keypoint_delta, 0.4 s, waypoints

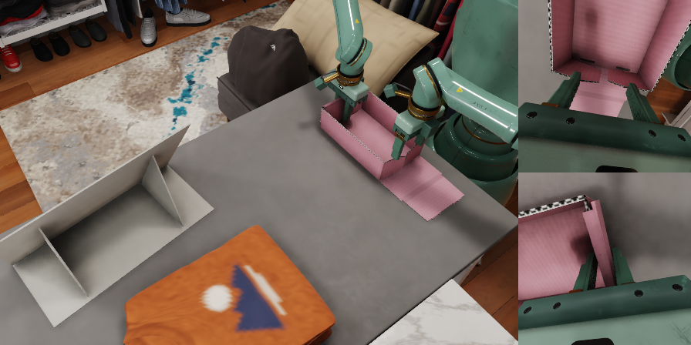R 228 904 937, 0 100 0, -58 0 82, 25. L 359 842 752, -1 100 -1, 82 1 57, 72. Base. Camera 925, 0 78 62, 100 0 0

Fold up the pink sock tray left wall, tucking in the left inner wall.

R500506502497500504503500496 L499505500507500503498501499 B500500500
